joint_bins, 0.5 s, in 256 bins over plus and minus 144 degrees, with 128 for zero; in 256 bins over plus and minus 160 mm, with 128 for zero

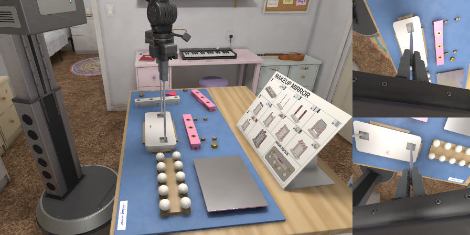R joints 98 7 -117 63 -70 19 -81, 612 -134 1106, 0 0 -100, 75 -66 0, 7. L joints 104 2 -121 86 -60 17 80, 530 59 1108, 0 0 -100, 100 -7 0, 7. Torso joints 921. Base. Camera 879 -897 1386, -24 84 -48, 96 28 0

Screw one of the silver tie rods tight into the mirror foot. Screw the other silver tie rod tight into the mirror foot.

128 127 128 127 127 128 183 0 131 127 123 129 134 130 76 0 128 128 128 128
